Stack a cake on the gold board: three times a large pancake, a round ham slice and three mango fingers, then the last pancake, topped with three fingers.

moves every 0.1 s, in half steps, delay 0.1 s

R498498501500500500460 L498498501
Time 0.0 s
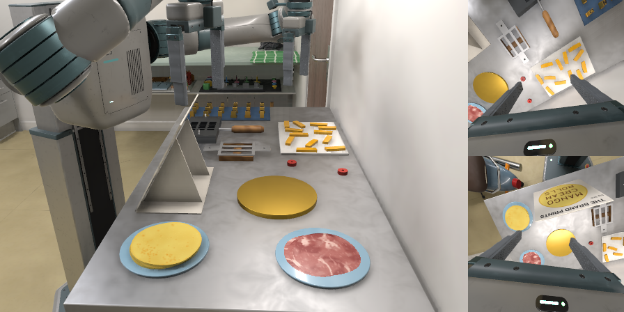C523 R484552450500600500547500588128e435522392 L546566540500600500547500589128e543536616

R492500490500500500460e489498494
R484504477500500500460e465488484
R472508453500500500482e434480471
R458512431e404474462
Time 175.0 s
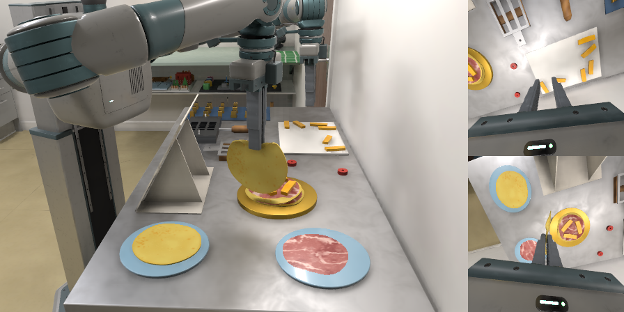C523 R513575439500600500547500588005e440521396 L557583536505600498527500596031e540525621

R540500581
R541500582
R541500582
R541504582
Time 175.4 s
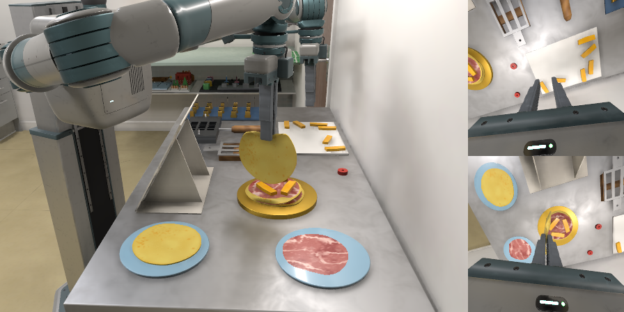C523 R518576450500600500547500588005e448520401 L557584536505600498527500596031e540525621

R540506581
R540510581
R540514579
R539516577
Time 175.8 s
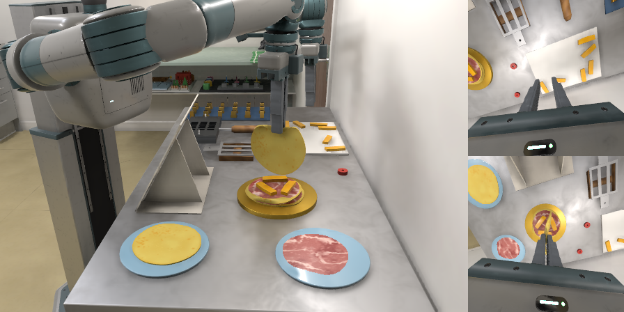C523 R525577463500600500547500588005e457520410 L557584536505600498527500596031e540525621

R533516569
R527514560
R521512545
R513508531
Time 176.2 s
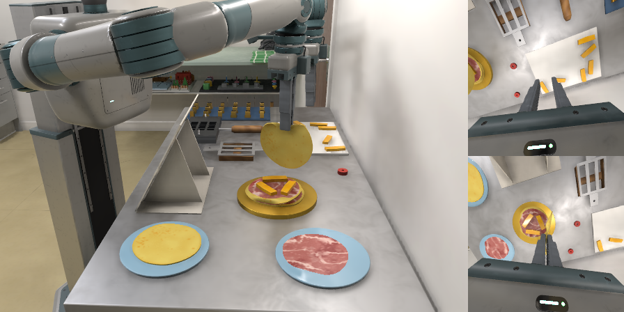C523 R531580474500600500547500588005e465521418 L557584536505600498527500596031e540525621

R508504518
hold
hold
hold
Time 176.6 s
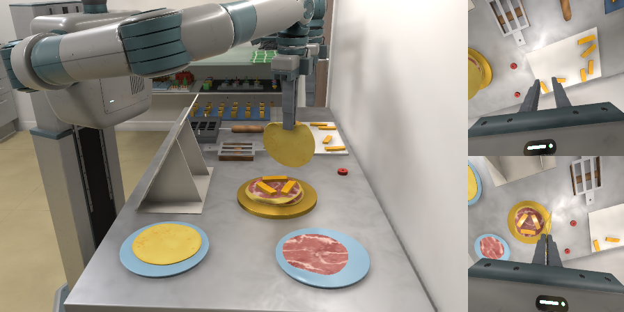C523 R533581477500600500547500588005e468521422 L557584536505600498527500596031e540525621

hold
hold
hold
R495498498
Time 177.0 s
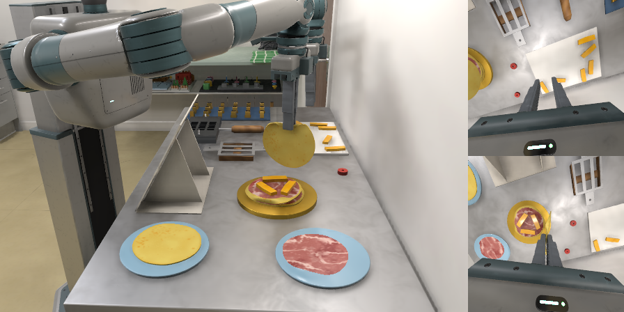C523 R533581477500600500547500588005e468521422 L557584536505600498527500596031e540525621

hold
hold
hold
hold
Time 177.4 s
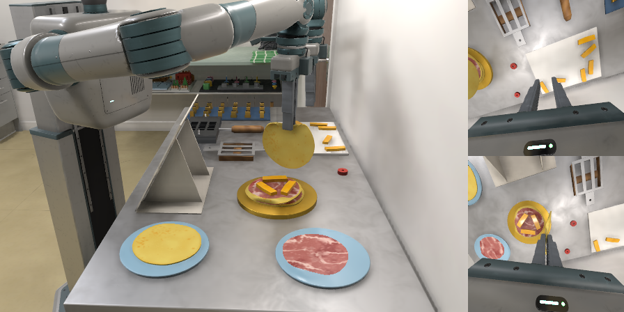C523 R533581477500600500547500588005e468521422 L557584536505600498527500596031e540525621

hold
hold
hold
hold
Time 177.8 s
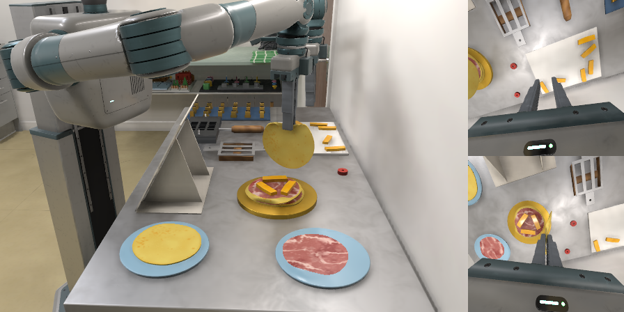C523 R533581477500600500547500588005e468521422 L557584536505600498527500596031e540525621

hold
hold
hold
hold
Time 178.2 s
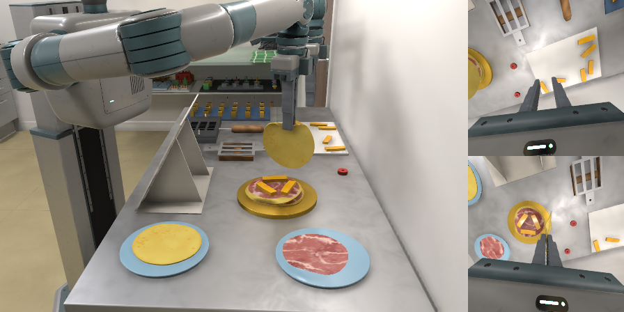C523 R533581477500600500547500588005e468521422 L557584536505600498527500596031e540525621

hold
hold
hold
hold
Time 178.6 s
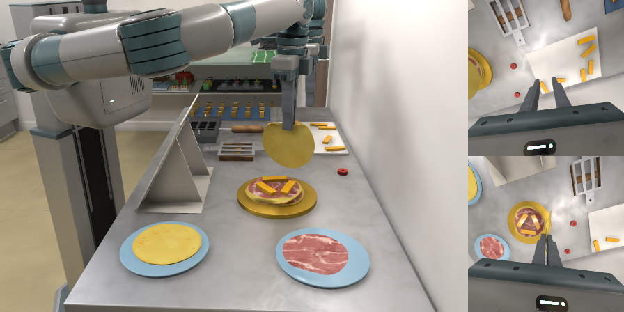C523 R533581477500600500547500588005e468521422 L557584536505600498527500596031e540525621

hold
hold
R495504498
R494510496
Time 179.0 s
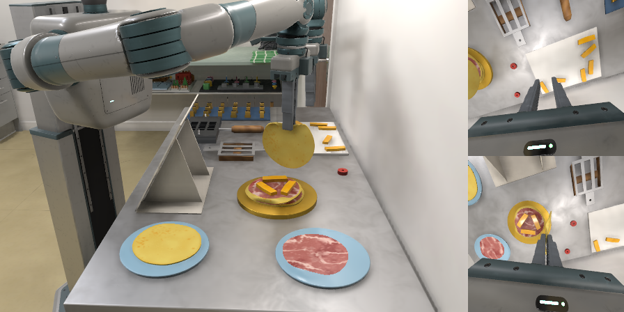C523 R533581477500600500547500588005e468521422 L557584536505600498527500596031e540525621

R492518492
R491524489
R489528483
R486530478
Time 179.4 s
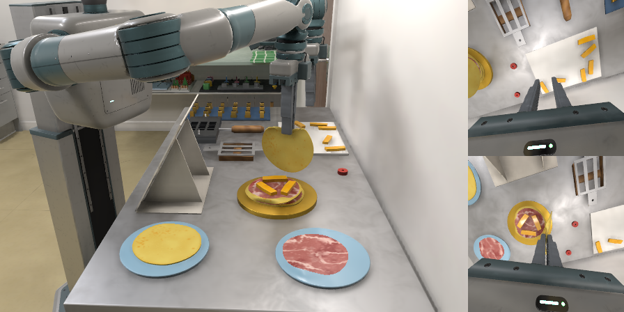C523 R532584476500600500547500588005e467523420 L557584536505600498527500596031e540525621

R484530472
R481528471e484514478
R481526469496500502500
R478526468493500503500
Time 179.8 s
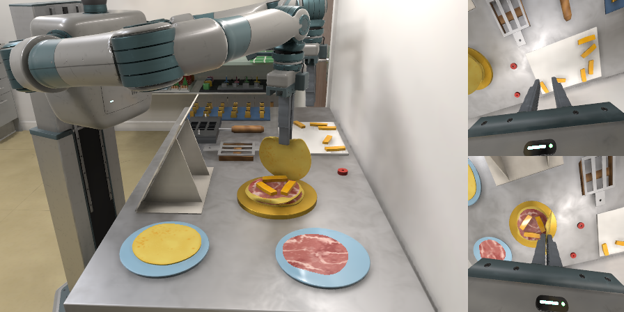C523 R530589471500600500547500588005e465526417 L557584536505600498527500596031e540525621

R478524468491500504500
R479526465490500506500
R479526465490500506500
R479526465490500506500
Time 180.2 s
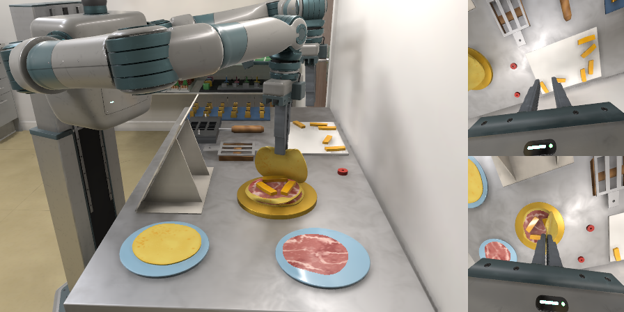C523 R527593467498600496547505588005e463527415 L557583536505600498527500596031e540526621

R480526467489500505500
R480526467487500505500
R480526467485500506500
R479526465484500509500
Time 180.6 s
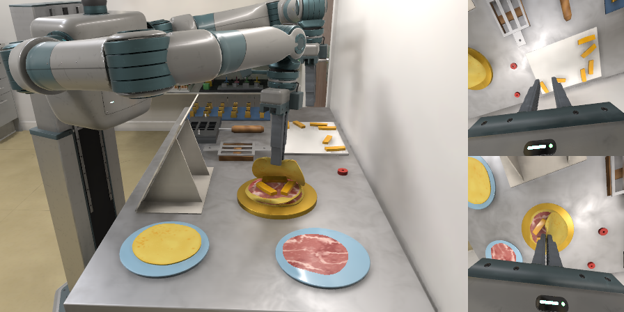C523 R524598461494599489547513588005e463528414 L557584536505600498527500596031e540526621

R479528465482500510500
R481528465480500510500
R482524468480500510500
R484520472482500510500
